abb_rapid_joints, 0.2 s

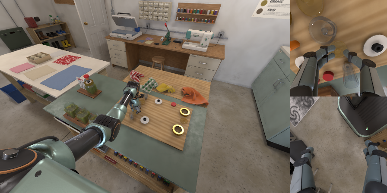R joints -41 8 86 6 -56 -50, 51 -301 639, -18 -4 -98, 61 78 -14, 126, tips 0 -75 146, 12 74 147, -12 74 147. L joints 43 7 48 5 -91 54, 625 306 900, 0 0 -100, -52 -85 0, 20, tips 0 21 145, 12 -16 146, -12 -16 146. Torso joints 822. Base. Camera 129 30 1588, 67 27 -69, 37 -93 0
T_ROB_R: MoveAbsJ [-40.5,8.2,86.3,5.6,-56.0,-50.3], vmax, fine, tool0;
T_ROB_R: g_MoveTo 126.1;
T_ROB_R: Set_thumb [0.0,-74.9,145.6];
T_ROB_R: Set_index [11.5,73.7,146.7];
T_ROB_R: Set_middle [-11.5,73.7,146.7];
T_ROB_L: MoveAbsJ [43.0,7.0,47.8,5.0,-91.0,53.8], vmax, fine, tool0;
T_ROB_L: g_MoveTo 19.6;
T_ROB_L: Set_thumb [0.0,20.6,145.1];
T_ROB_L: Set_index [11.5,-16.0,146.0];
T_ROB_L: Set_middle [-11.5,-16.3,146.0];
Set_torso [822.0];
Set_base [0.0,0.0,0.0];

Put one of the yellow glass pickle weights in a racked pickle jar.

T_ROB_R: Set_index [11.5,73.6,146.8];
T_ROB_R: Set_middle [-11.5,73.6,146.8];
T_ROB_L: MoveAbsJ [43.1,7.0,47.5,5.1,-91.0,53.8], vmax, fine, tool0;
T_ROB_L: g_MoveTo 16.5;
T_ROB_L: Set_thumb [0.0,20.6,144.9];
T_ROB_L: Set_index [11.5,-13.1,146.6];
T_ROB_L: Set_middle [-11.5,-12.3,146.5];
Set_base [-0.1,-0.1,0.0];
